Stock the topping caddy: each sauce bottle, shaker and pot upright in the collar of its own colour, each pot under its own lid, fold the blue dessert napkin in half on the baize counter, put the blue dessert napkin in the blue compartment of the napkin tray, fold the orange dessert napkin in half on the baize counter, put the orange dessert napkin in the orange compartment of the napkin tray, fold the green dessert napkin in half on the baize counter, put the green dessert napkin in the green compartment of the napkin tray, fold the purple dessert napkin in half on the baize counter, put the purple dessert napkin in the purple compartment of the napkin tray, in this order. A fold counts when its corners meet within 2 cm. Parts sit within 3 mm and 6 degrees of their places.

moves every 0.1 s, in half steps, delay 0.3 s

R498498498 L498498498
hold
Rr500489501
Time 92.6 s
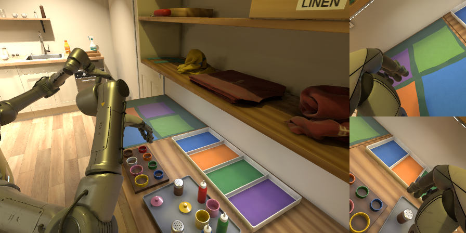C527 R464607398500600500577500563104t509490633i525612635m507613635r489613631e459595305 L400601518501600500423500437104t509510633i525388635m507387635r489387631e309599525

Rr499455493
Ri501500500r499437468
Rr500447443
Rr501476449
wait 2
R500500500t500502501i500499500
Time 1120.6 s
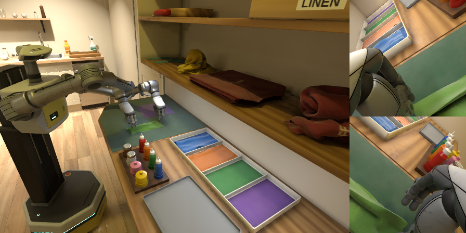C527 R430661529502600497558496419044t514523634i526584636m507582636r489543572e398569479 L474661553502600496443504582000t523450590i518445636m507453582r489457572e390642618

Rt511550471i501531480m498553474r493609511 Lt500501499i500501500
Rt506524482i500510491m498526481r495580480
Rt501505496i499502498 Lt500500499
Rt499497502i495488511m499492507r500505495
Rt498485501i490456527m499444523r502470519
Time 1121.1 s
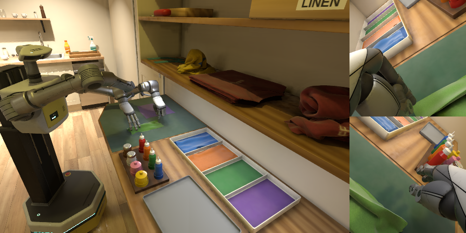C527 R430661529502600497558496419039t529601605i529651610m505661615r481648614e398569479 L474661553502600496443504582000t522452587i518448635m507453580r489457571e390642618

Rt496469492i490422527m500398501r505415515
Rt495455480i495420513m502401465r507396474
Rt495460479i501440501m503443447r506426445
Rt497466475i504458497m502484465r503473455
Rt498470472
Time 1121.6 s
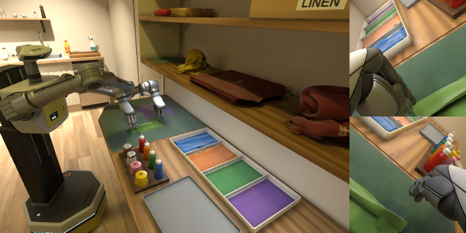C527 R430661529502600497558496419000t526585614i515595638m504563617r486570621e398569479 L474661553502600496443504582000t523452587i519448635m507453580r489457571e390642618

Rt498471471i505465497m500500496r500500494
R500498498m500500497
R504500496500496498500 L500500498500502500500
R510504493498490498500t502491468 L504504496500506500500
R517506491498484498500t501498488i501493498 L506508494500508500500
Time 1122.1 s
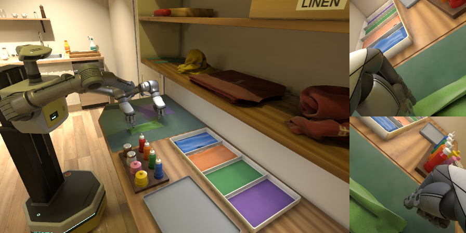C527 R430661529502600497558496419000t521558619i516568638m506548581r489543573e398569479 L474661553502600496443504582000t523452587i519448635m507453580r489457571e390642618

R521510491498480496500t500498496i500496499 L507510492502508500500
R525510490496478494500t500499498 L509510491502510500500
R525510490496478494500 L509510489500512498500
R523508490496478496500 L509510491500510498500
R519506491498482496500 L508508494500508500500
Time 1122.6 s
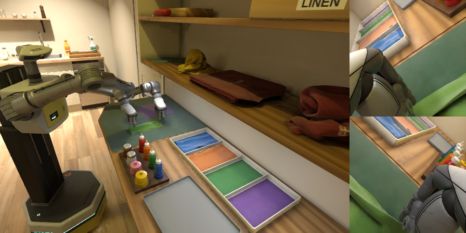C527 R436663528505600495569493428000t522548588i519552634m506548580r489543572e398569478 L476664552501600497449503586000t523452587i519448635m507453580r489457571e392642615

R514504493500488496500 L506504496500506500500
R508502495500492498500 L504502498
hold
hold
hold
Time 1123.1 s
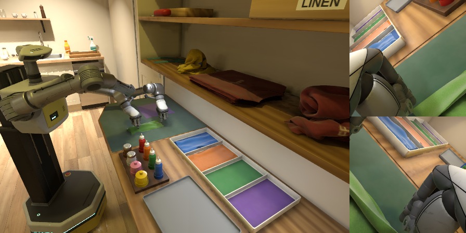C527 R441666526508599493578489439000t523548587i519551634m506548580r489543572e399569476 L479666551501600496455504589000t523452587i519448635m507453580r489457571e394641612

R500500500 L496502498
R500506502 L496506498
R500512502500498498500 L496512498502502500500
R498516500 L496514498
R496518502 L496516498
R496518506500500500500 L496516498
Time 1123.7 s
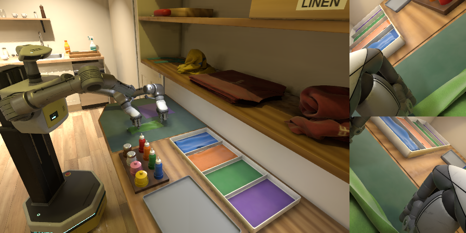C527 R441667527509599493579489440000t523548587i519551634m506548580r489543572e399570477 L479668551501600497455504589000t523452587i519448635m507453580r489457571e393642612

R495516508 L498514498
R495512508 L500512498
R494508504 L500506498
R496504502 L498504498
hold
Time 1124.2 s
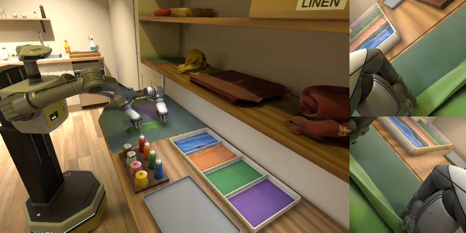C527 R441672529509599493579489440000t523548587i519551634m506548580r489543572e400574480 L478672551501600497456503590000t523452587i519448635m507453580r489457571e393644612

hold
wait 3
R496500498 L498498498
L498500498
R498502498 L498502500
hold
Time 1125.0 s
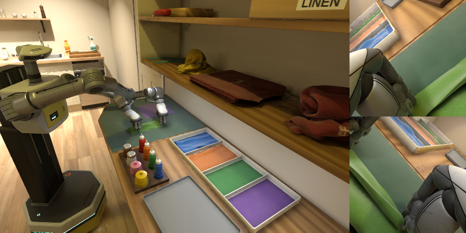C527 R440673529509599493579489440000t523548587i519551634m506548580r489543572e400574480 L479673551501600497456503590000t523452587i519448635m507453580r489457571e393644612

R498502498 L496502500
hold
R496502500
L498500498
hold
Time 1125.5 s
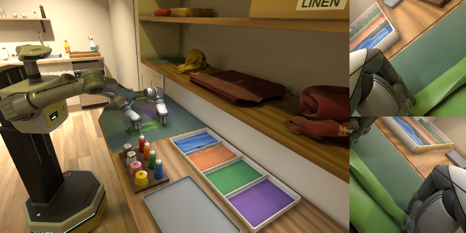C527 R440673529509599493579489440000t523548587i519551634m506548580r489543572e400575480 L478673551501600497456504590000t523452587i518448635m507453580r489457571e392644612

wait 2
R498500498
hold
R500500496 L498500496
R501500492 L501500492
R503502488 L503502490
R505502486 L503502486
R505502484 L503502486
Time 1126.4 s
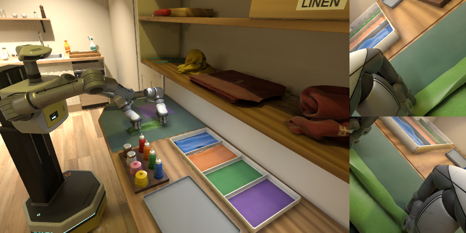C527 R440673529509599493579488440000t523548587i519551634m506548580r489543572e400575480 L479673551501600497456503590000t523452587i519449634m507453580r489457571e393644611

R505502484 L505502486
R505502484i499504501 L505504486i499496501
R507502484 L505504486
R507502484i499506502 L505504486
R505502484i499504502 L507504486i499496502
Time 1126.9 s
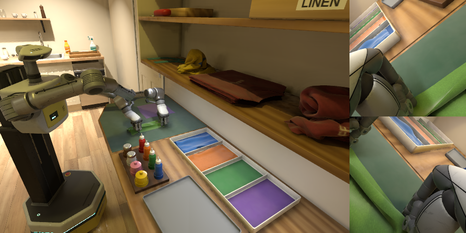C527 R442673526509599493579489440000t522548587i519548633m506548580r489543572e400574477 L480674548501600497456503590000t523452587i519452633m507453580r489457571e394644609

R505504484 L507504484
R507504484 L505504484i499493502
R505504486i499507502 L503504488i498490504
Ri499509503 Li498491504
Ri499508503 Li498491504
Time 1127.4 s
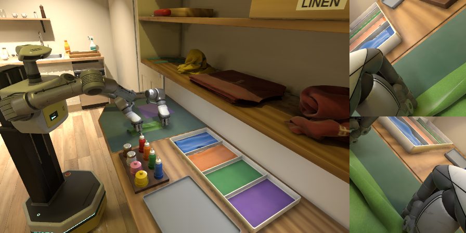C527 R444674523509599493579489440000t522548587i519547633m506548580r489543572e401574475 L482674544501600497456503590000t523452587i520454632m507453580r489457571e396643605

Ri499508503 Li498491503
Li498489503
Ri498510503 Li498491503
Ri498509502 Li498490503
R500504496i498510502 Li498490504
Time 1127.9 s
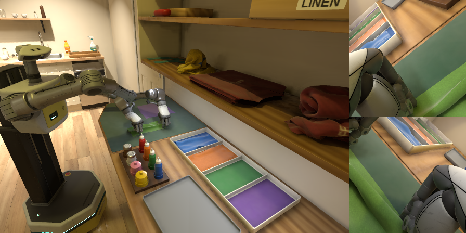C527 R444673522509599493579489440000t522548587i519549634m506548580r489543572e401574474 L482674544501600497456503590000t523452587i519452633m507453580r489457571e396643605

Ri498510502 Li498488503
Li498488503
R500502496 L500504496i498490503
Ri498511503 Li498490504
R502502494i498511503 L500502494i498489504
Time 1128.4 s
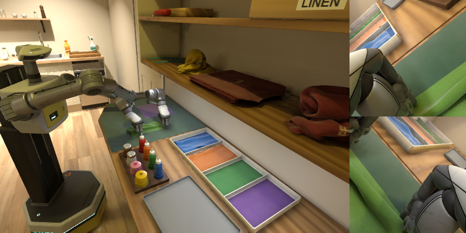C527 R444673522509599493579489440000t522547587i519550634m506548580r489543572e401574474 L482673544501600497456503590000t523452587i519450633m507453580r489457571e396643605

R503502490 L501502492i498490503
R505502488 L503502488
R505502488 L503504488i499492502
R503502488i499506501 L503504488i499492502
R503502488i499504501 L503502488i499493501
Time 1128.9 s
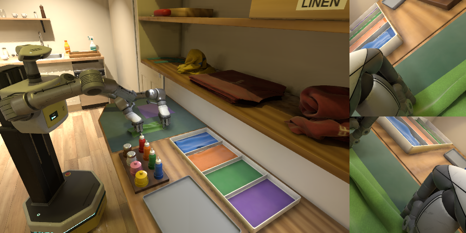C527 R445673521509599493579488440000t522548587i518555635m506548580r489543572e401574473 L483673543501600497456503590000t523452587i518445635m507453580r489457571e397642604

R505502488 L503502488i499495501
R505502488i499504501 L503504488
R503502488i499503501 L503502488i499496501
R503502490i499502500 L501502490i499494501
R501502492 L501502492i499494501
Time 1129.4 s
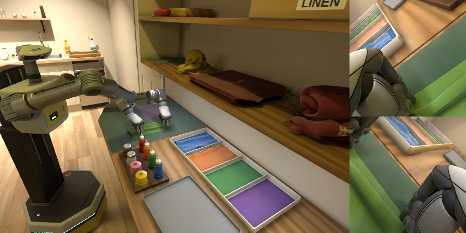C527 R446673518509599493579489440000t522548587i518555635m506548580r489543572e401574471 L484673540501600497456503590000t523452587i518447635m507453580r489457571e398642601

R500502494
Ri499502501
Li499492502
Ri499501501
R500500496
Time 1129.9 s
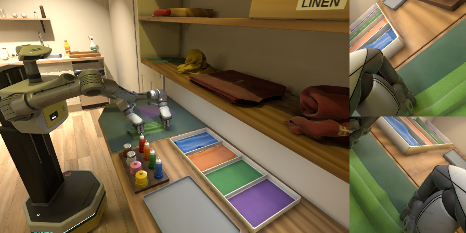C527 R447673517509599493579489440000t522548587i518554635m506548580r489543572e401573471 L485673539501600497456503590000t523452587i519449634m507453580r489457571e398641600

Ri500501500 Li499491502
R500500494 L500500494
R501500490i499502500 L501500490i498491502
R503500486i499503501 L503502488
R505500486 L503502488
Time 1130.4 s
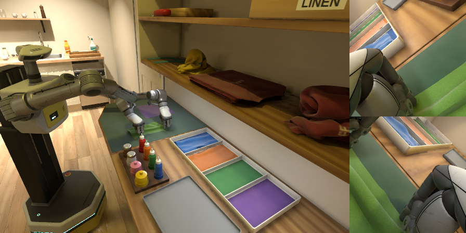C527 R447673517509599493579489440000t522548587i518553635m506548580r489543572e401573470 L485673539501600497456503590000t523452587i519448634m507453580r489457571e398641600

R505502488i500497499 L503502488
R505502488i500499500 L503502486i498491502
R503502488i500499499 L503502488
R503502488i500498499 L503504488
R503502488i500497499 L503504488
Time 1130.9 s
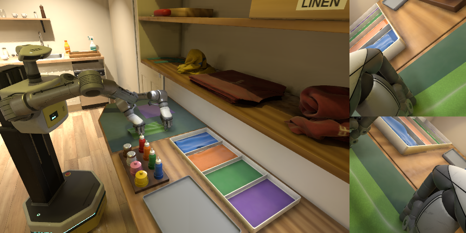C527 R448673514509599493579488440000t522548587i519550634m506548580r489543572e402573468 L487673536501600497456503590000t523452587i519448634m507453580r489457571e400640597

R505500488i499500500 L503504486
R503500490i500499499 L503502488
Li498490503
hold
hold
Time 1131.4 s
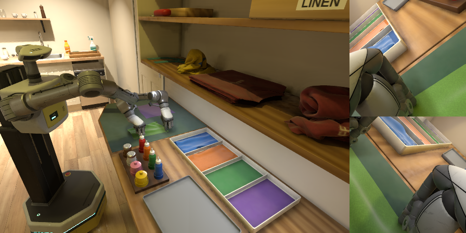C527 R449674512509599493579489440000t522548587i520546632m506548580r489543572e402573466 L488673534501600497456503590000t523452587i519449634m507453580r489457571e401639594

hold
Li499493502
Ri500499500
Ri500498500 Li499494502
R498492500i500497499 L498500498
R498484502i501497498 L498492500
R496472504i499503501 L498480502i499495501
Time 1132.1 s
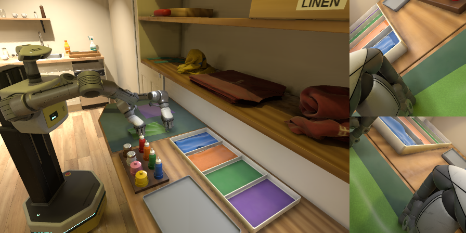C527 R449674512509599493579489440000t522548587i520546632m506548580r489543572e402573466 L488673534501600497456503590000t523452587i518446635m507453580r489457571e401639594

R491464509500502502500i499508504 L496470504498498500500i500501500
R485462513i498508504 L489464511i501503499
R481466517 L483466519i501504499
R475472522 L480470525i501505499
R470476526 L476476532i500505499
